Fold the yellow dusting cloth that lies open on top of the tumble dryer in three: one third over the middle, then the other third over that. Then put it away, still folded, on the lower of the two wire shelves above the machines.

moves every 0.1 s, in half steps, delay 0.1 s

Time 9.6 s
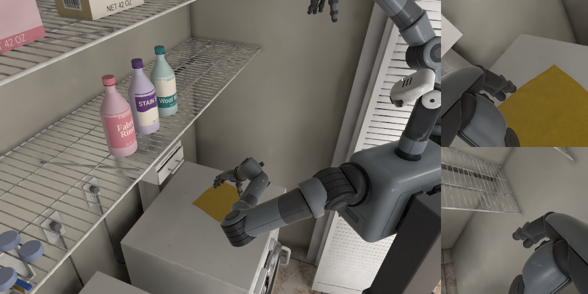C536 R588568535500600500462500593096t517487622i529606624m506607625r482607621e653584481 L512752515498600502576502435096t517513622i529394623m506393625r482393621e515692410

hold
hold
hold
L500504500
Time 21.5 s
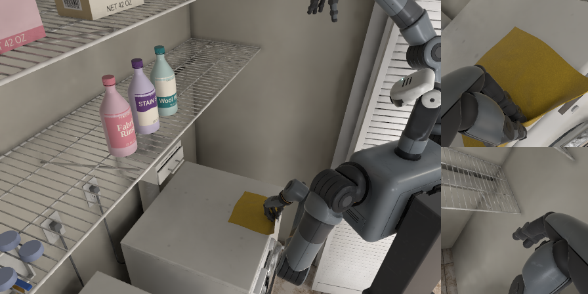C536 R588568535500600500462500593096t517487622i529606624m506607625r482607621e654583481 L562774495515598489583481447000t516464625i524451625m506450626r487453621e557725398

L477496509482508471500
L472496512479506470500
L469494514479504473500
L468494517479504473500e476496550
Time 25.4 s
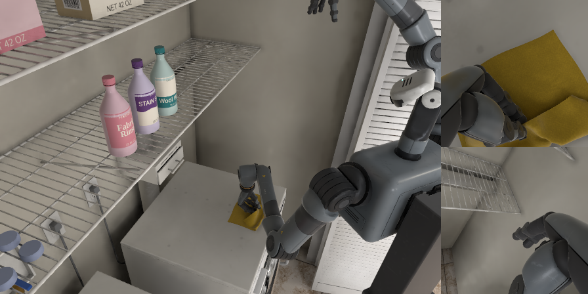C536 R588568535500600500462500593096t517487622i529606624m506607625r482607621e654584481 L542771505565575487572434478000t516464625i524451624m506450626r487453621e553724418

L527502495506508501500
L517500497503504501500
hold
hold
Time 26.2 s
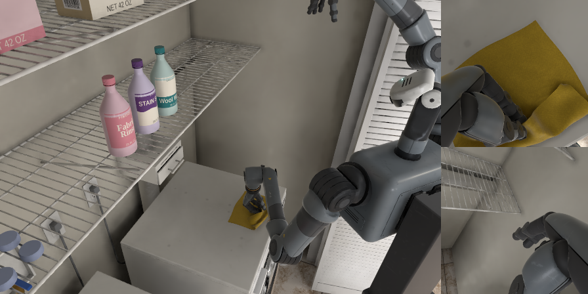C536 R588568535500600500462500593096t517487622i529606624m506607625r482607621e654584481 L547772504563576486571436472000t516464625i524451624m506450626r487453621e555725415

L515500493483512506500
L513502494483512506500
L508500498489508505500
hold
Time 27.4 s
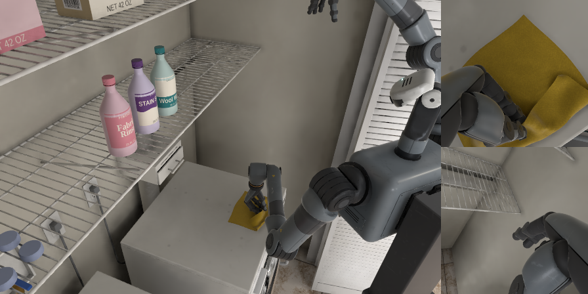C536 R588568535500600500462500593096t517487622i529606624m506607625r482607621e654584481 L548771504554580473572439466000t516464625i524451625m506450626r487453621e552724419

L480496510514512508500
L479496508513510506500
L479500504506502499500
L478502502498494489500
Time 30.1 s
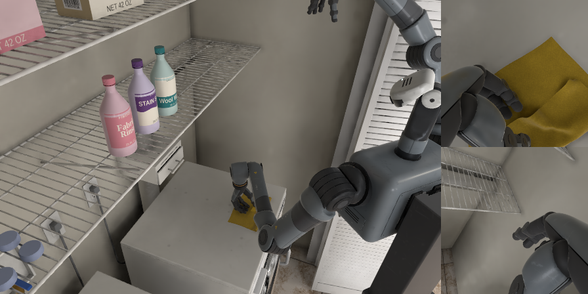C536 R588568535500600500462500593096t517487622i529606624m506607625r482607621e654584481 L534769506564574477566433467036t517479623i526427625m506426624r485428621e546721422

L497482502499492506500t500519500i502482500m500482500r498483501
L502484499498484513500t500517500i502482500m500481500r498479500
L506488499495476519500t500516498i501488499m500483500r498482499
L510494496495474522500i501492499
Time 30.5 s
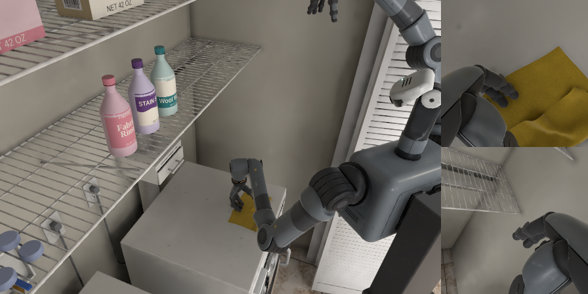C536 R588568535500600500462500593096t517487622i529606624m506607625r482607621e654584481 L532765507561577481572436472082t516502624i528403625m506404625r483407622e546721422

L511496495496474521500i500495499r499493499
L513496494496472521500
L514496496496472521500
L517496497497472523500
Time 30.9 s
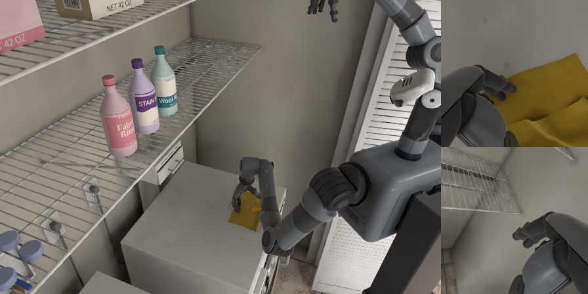C536 R588568535500600500462500593096t517487622i529606624m506607625r482607621e654584481 L534765506551585490585448490096t516512622i529395624m506393625r482394621e549723420

L516498495496472524500
L516498495495472522500
L517498497496472521500
L517498497496474521500
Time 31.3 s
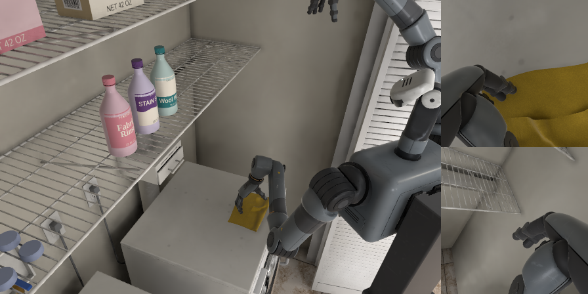C536 R588568535500600500462500593096t517487622i529606624m506607625r482607621e654584481 L537764506537593497593464511096t516512622i529396624m506393625r482393621e554725421

L514500496495474522500e513502513
L515498498495472522500
L514498501497472523500e570514525
L515498498496472521500e607516528
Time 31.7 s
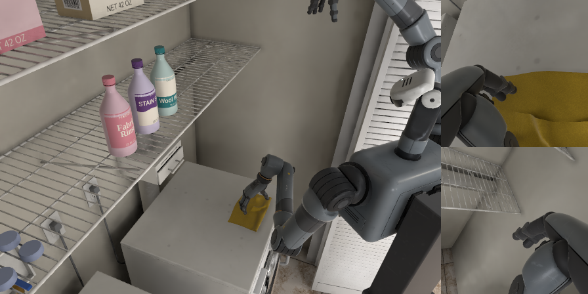C536 R588568535500600500462500593096t517487622i529606624m506607625r482607621e654584481 L540764505521598500593480531096t516512622i529396624m506393625r482393621e557725424

L519500493495472522500e599508528
L518498496495472522500e578498527
L517500497495474522500e568494526
L511500498498482515500e545494519
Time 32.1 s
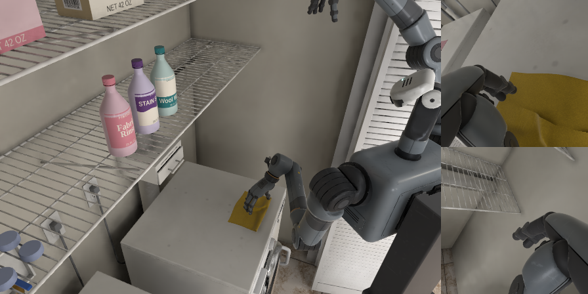C536 R588568535500600500462500593096t517487622i529606624m506607625r482607621e654584481 L543764504505600500586496550096t516512622i529396624m506393625r482393621e577727430

L504502500500492507500e519496507
L499500498
hold
hold
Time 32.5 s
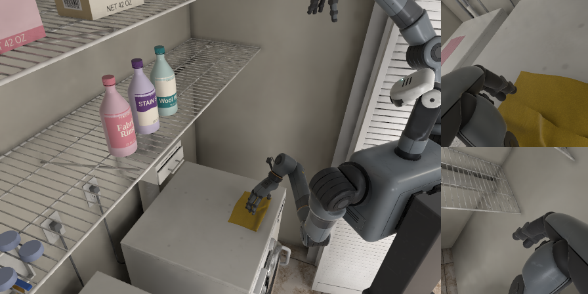C536 R588568535500600500462500593096t517487622i529606624m506607625r482607621e654583481 L544764504498600499582502557096t516512622i529396624m506393625r482393621e583726432

hold
hold
hold
L500528500e483502496
L500552500e467504492
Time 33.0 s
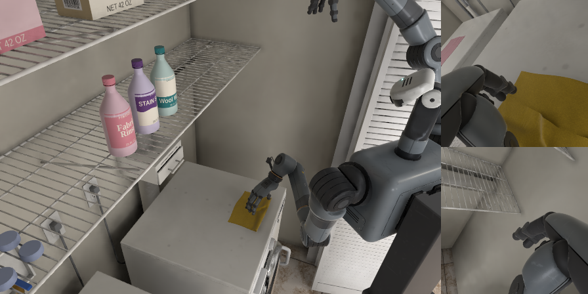C536 R588568535500600500462500593096t517487622i529606624m506607625r482607621e654583481 L544764504498600499582502557096t516512622i529396624m506393625r482393621e583726432

L500550500e465504493
L500536500e472502496
L500530500e475500497
L500528500e486500499
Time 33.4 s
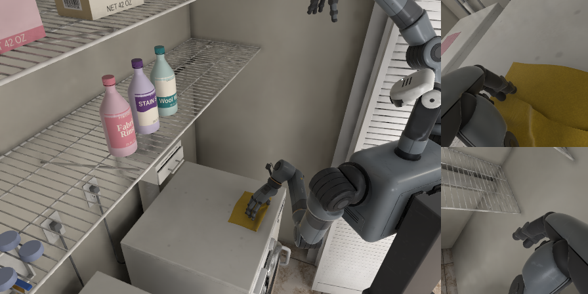C536 R588568535500600500462500593096t517487622i529606624m506607625r482607621e654584481 L544773504498600499582503557096t516512622i529396624m506393625r482393621e577727431

L500518500e496500500
hold
Lt501500500
hold
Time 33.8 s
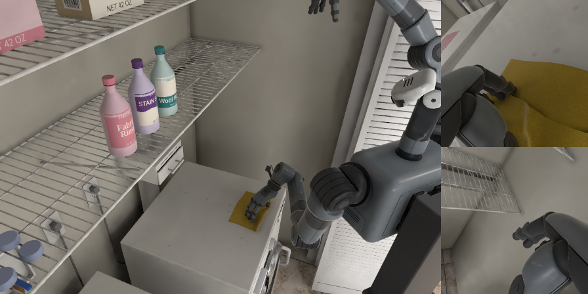C536 R589568534500600500462500593096t517487622i529606624m506607625r482607621e654583481 L544776504497600499582503557096t516513622i529396624m506392624r482393621e575727431

Lm500502501
L497512499499514498500
L492510502499546498500
L488508503499570498500
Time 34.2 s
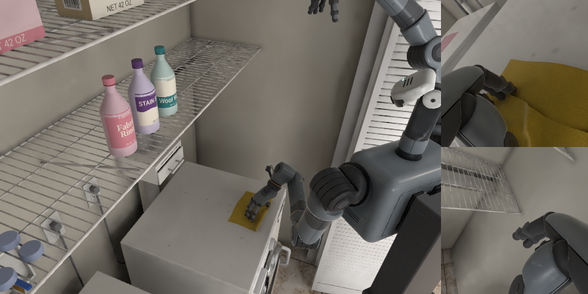C536 R588568535500600500462500593096t517487622i529606624m506607625r482607621e654583481 L544776504497600499584503554096t517513621i529396624m506392624r482393621e574727430

L485508502500578500500m500503501
L485510502502578499500e437496428
L488510503501580497500t500498500e430488428
L489510502500580500500m500502501
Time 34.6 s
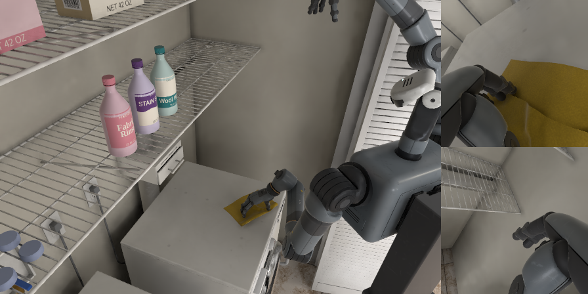C536 R588568535500600500462500593096t517487622i529606624m506607625r482607621e654584481 L541776506497600500600503504096t518513621i529395624m506393624r482393621e564728417

L489510502500580500500t499497500
L489510502499580498500t499496501
L489510502500580500500e424458448
L491510501500580500500
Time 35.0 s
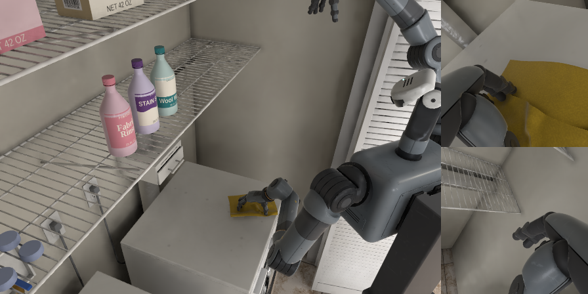C536 R588568535500600500462500593096t517487622i529606624m506607625r482607621e654583481 L538776507497600501586503449096t518512621i529395624m506393625r482393621e549723404

L490510499499580498500t499496501
L493510500502580499500t498496501
L493512500502580499500m500501501
L493512500500582500500
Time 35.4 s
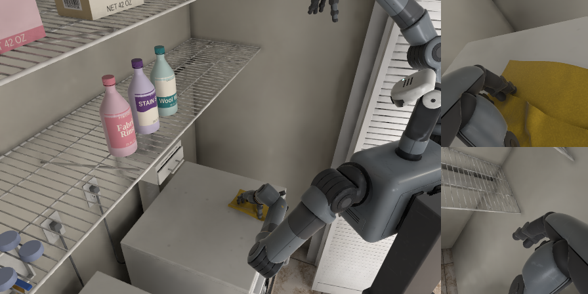C536 R588568534500600500462500593096t517487622i529606624m506607625r482607621e654583481 L537776507499600502544503410096t518510622i529395624m506394625r482393621e533711397

L493512500500582500500
L493512500500578500500m500501500
L493512500500570500500
L493514500500564500500t498498500
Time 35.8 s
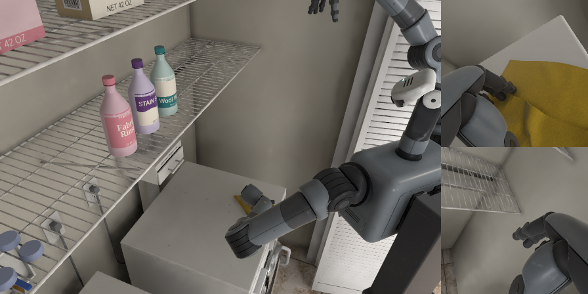C536 R588568534500600500462500593096t517487622i529606624m506607625r482607621e654583481 L536775508500600502487502401096t518510622i529395624m506393625r482393621e516693403

L492514498502554499500
L489514497500542500500
L491514496500536500500t498497500e489450558
L495514496500536500500t498498500e499484536
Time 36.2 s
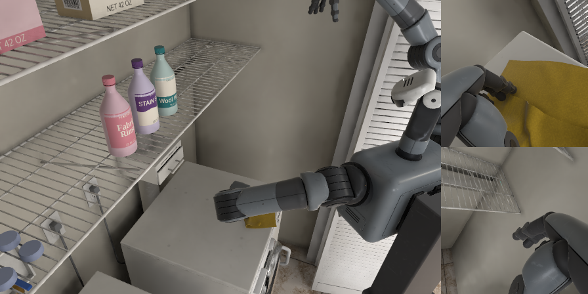C536 R589568535500600500462500593096t517487622i529606624m506607625r482607621e654583481 L535775508500600502450502413096t517509622i529395624m506392624r482393621e507674419

L498514497500546500500e508524516
L502514496499564498500m500503501
L507512496498560497500
L506512499500536496500
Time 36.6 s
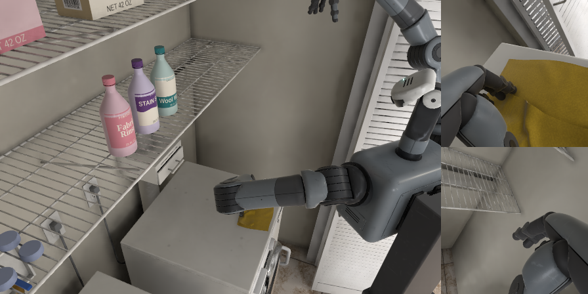C536 R588568534500600500462500592096t517487622i529606624m506607625r482607621e654583481 L534775508500600502425501434096t517509622i529395624m506391624r482393621e508675424

Lm500503501
hold
Lt500499500
hold
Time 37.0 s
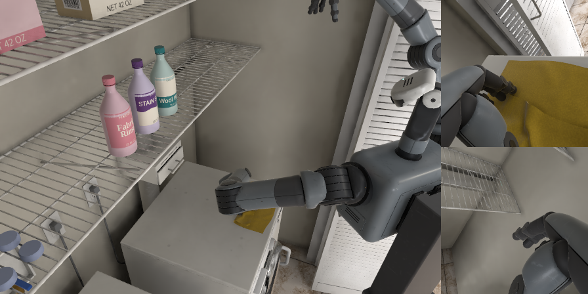C536 R588568535500600500462500593096t517487622i529606624m506607625r482607621e654583481 L535775508502600502416502446096t517509621i529395624m506393625r482393621e509677426

L507514496500500500500
L518514491500498500500t500499501
L529512487499496498500
L536512482497494499500
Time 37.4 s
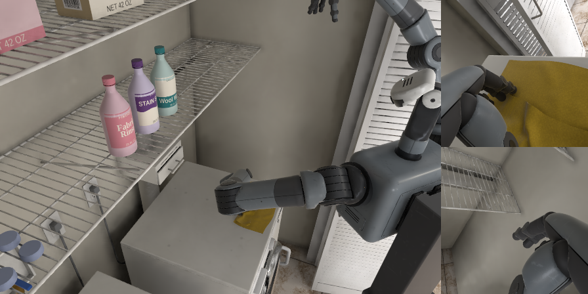C536 R588568535500600500462500593096t517487622i529606624m506607625r482607621e654583481 L536775508501600502417503445096t516510621i529395624m506394625r482393621e509677425

L532512483t503497501
L520512487499498498500
Lt503497501
Lt503498501
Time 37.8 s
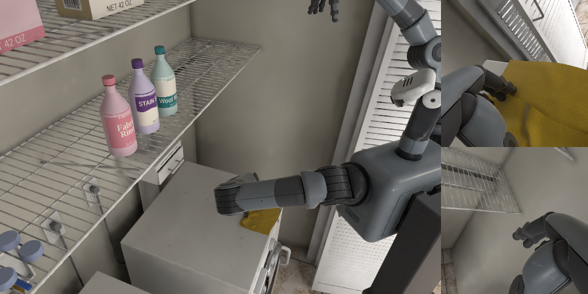C536 R588568535500600500462500593096t517487622i529606624m506607625r482607621e654583481 L541775506501600502419503442096t515510622i529395624m506394625r482393621e508675423

Lt504498501m500501500
hold
Lm500499500
L507514493499496498500
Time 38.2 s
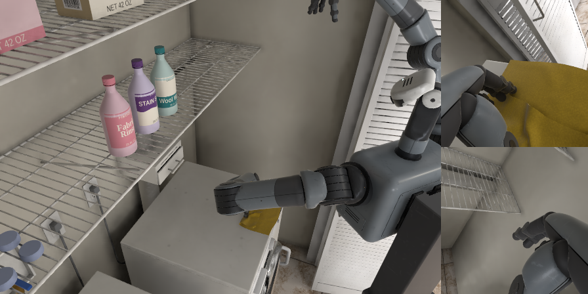C536 R588568535500600500462500593096t517487622i529606624m506607625r482607621e654583481 L541775506501600502419502442096t516511622i529395624m506394625r482393621e508675423

L514512492499494498500t504498500
L511512491499496498500
L507508493499496498500
L505490497501490497500
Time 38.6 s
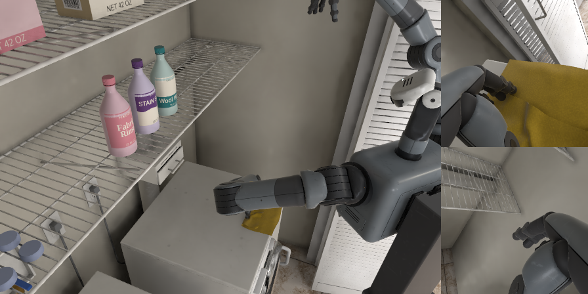C536 R588568535500600500462500593096t517487622i529606624m506607625r482607621e654583481 L542775505501600502421502439096t518510622i529395624m506392624r482393621e508675423

L503472498501480497500t500487504i500503501m500504501r500504500
L505462497503470498500t498487503i499509501m500509500r501509500
L510466494505464497500t497490502i499511501m500511500r501512500
L517476494505464497500t498492499i499510499m500511499r501512500
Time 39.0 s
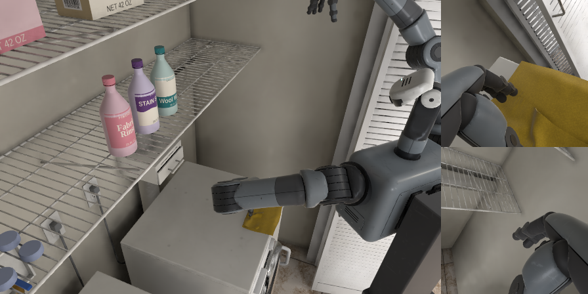C536 R588568535500600500462500593096t517487622i529606624m506607625r482607621e654583481 L543770504502600503433503426082t518499625i528402626m506399625r483400621e506670419

L519488493505464497500t499495499i499509499m500512500r501512500
L516494495506464499500t500500499i500503499m500506500r500505500
L513496494507460500500t500499500i500504500m500505500r500505500
L517496494509450499500t500498500m500501500r500502500
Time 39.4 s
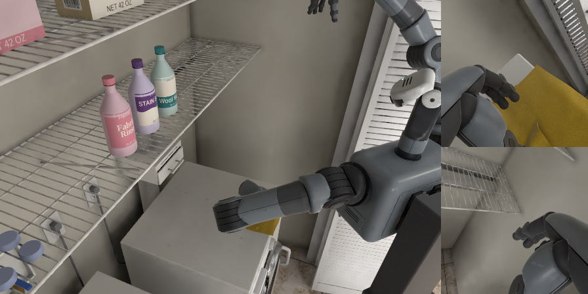C536 R588568535500600500462500593096t517487622i529606624m506607625r482607621e654583481 L546767503501600507455507411067t517494624i527412624m506410625r484412621e508676407

L518496491510438501500t500498500m500503500
L520494490511432503500t500498500i500502500m500501500
L519492488511430503500t500494500i500505500m500502500
L520494490510430501500t500501500i500501500
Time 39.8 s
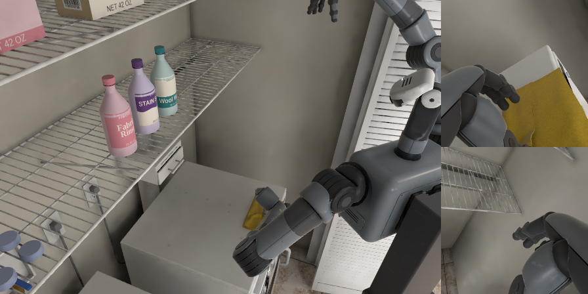C536 R588568535500600500462500593096t517487622i529606624m506607625r482607621e654583481 L550766501496599514498514401062t517492624i527414625m506413625r484414621e523698389

L521494492510430501500t500502500i500499500
L524496493510430501500
L525496492511430503500e630558502
L530500491512432504500e614544514
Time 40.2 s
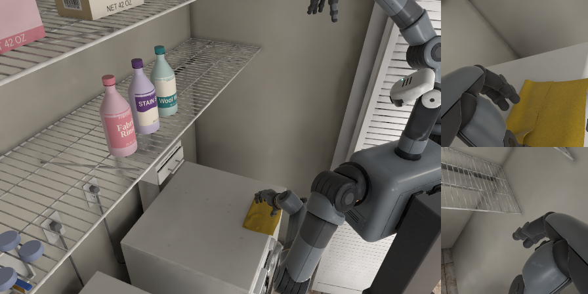C536 R588568535500600500462500593096t517487622i529606624m506607625r482607621e654583481 L554765499488598517547521414062t517492624i527415625m506414625r484414621e552717381

L535506488515438509500e601532520
L544516484522446524500e584520521
L555526483527454540500e558516530
L562530483528458546500e526518554
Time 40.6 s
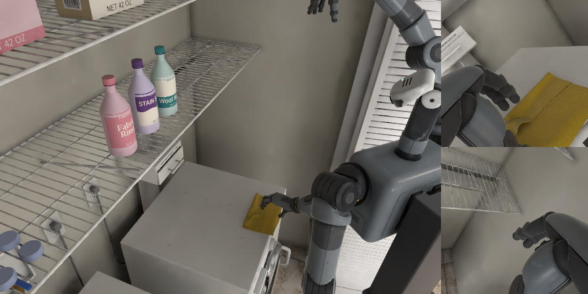C536 R588568535500600500462500593096t517487622i529606624m506607625r482607621e653584481 L561767496467592521575539446062t517493624i527414625m506414625r484414621e574724384

L556526484528464542500e507520573
L531514493518478526500e501514551
L509506499
hold
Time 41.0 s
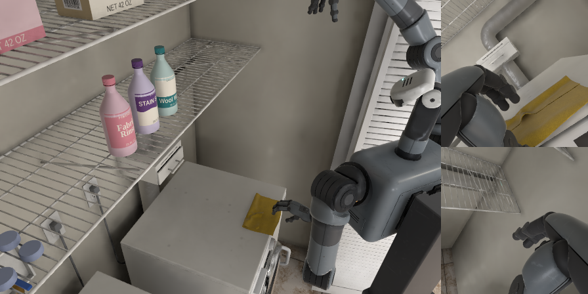C536 R588568535500600500462500593096t517487622i529606624m506607625r482607621e654584481 L569770493440576526570565471062t517493624i527414625m506414625r484414621e577727396

hold
L500518500504500510500
L500538504507500519500
L494540509507500519500
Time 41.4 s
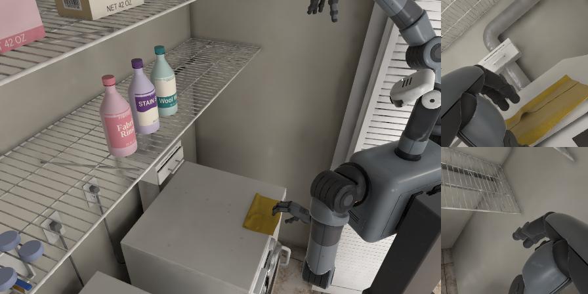C536 R588568534500600500462500593096t517487622i529606624m506607625r482607621e654584481 L569773493437573527567569472062t517493624i527414625m506414625r484414621e577728397

L487532510506500513500
L480518510502500508500
L476506510
L474500511
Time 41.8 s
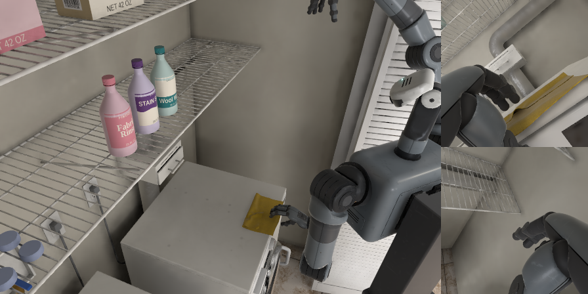C536 R588568535500600500462500593096t517487622i529606624m506607625r482607621e654584481 L565778495430566529560575474062t517493624i527414625m506414625r484414621e577729403

L476500510t500498500i500503500m500503500r500503500
L487496506i500502500m500501500
L498492501t500493500i500504500m500502500r501506500
L503490498t500496500i500504500m500504500r500504500
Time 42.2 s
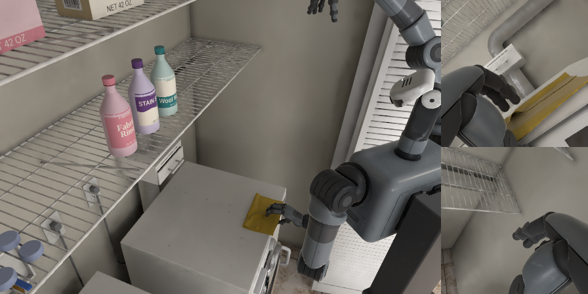C536 R588568535500600500462500593096t517487622i529606624m506607625r482607621e654584481 L561778497431566529561575474059t517491624i527416625m506415625r484416621e575729404

L505490497t500496500i499505500m500505500r500505500
L505490497t500496500i500505500m500505500r500504500
L505490497i500505500m500505500r500505500
L505490497t500496500i500505500m500505500r500505500
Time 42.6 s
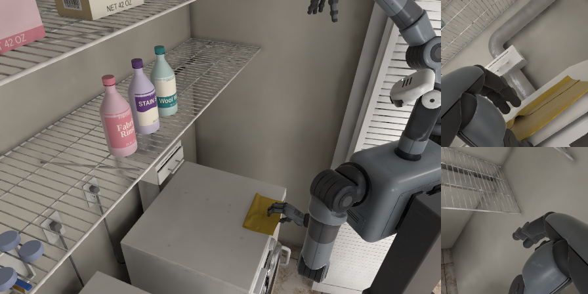C536 R588568535500600500462500593096t517487622i529606624m506607625r482607621e654584481 L562775497431566529561575474048t517486624i526422625m506420625r485422621e575729403

L503490498t500496500i500505500m500505500r500505500
L503494501500500496500t500496500i500505500m500505500r500505500
L503500501498500492500t500496500i500505500m500505500r500505500
L502502499496500490500t500496500i500504500m500505500r500504500
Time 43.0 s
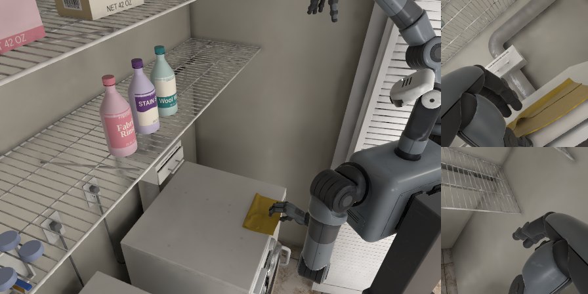C536 R588568535500600500462500593096t517487622i529606624m506607625r482607621e654584481 L563774496432568529562574474037t517481624i526428625m506427625r485428621e575729402

L502502499498500492500t500495500i500505500m500505500r500505500
L502502499498500492500t500495500m500505500
L502502499495500491500t500495500i500505500m500505500r500505500
L502502499495500491500t500495500i500504500m500505500
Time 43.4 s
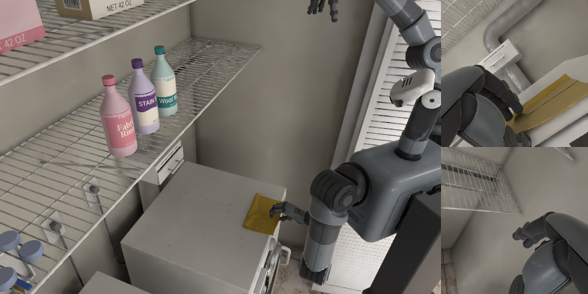C536 R588568535500600500462500593096t517487622i529606624m506607625r482607621e654584481 L564775496437573527567569472026t517476624i525433625m506433625r486433621e576728400

L502502499496500490500t500495500i500505500m500505500r500505500
L502502499496500490500t500495500i500504500m500505500
L502500499498500492500t500495500i500505500m500505500r500505500
L503502498498500492500t499495500m500504500r500504500
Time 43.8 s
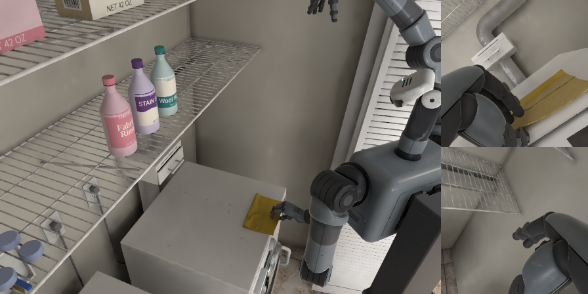C536 R588568535500600500462500593096t517487622i529606624m506607625r482607621e654584481 L564775496442577525571563470015t517470624i525439625m506439625r486438621e576728399

L503500498495500491500t499495500i500505500m500505500r500505500
L502500499495500491500t500494500i500505500m500505500r500505500
L502500499498500492500t500494500i500505500m500505500r500505500
Lt500494500i499506500m500506500r500505500
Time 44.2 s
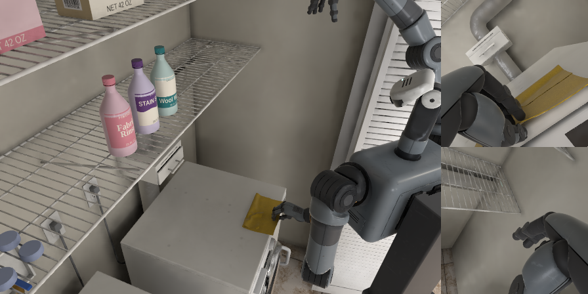C536 R588568535500600500462500593096t517487622i529606624m506607625r482607621e654584481 L565776496447582522575558468003t517464624i524444625m506445625r487444621e577728397

L502502499t500494500i499506500m500506500r500505500
Lt500494500i499507499m500506500r500505500
Lt500492499i500505499m500503499r500505500
Lt501490497i499507498m500504498
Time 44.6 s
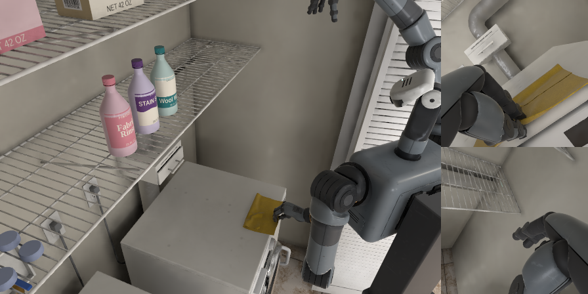C536 R588568535500600500462500593096t517487622i529606624m506607625r482607621e654584481 L565776495448582522576557468000t516463625i524447626m506449626r487450621e577728397

Lt502485495i499510497m500506497
Lt502483494i499511496m500507497
L498498501496502493500e489498497
L496496500490504480500e476498496
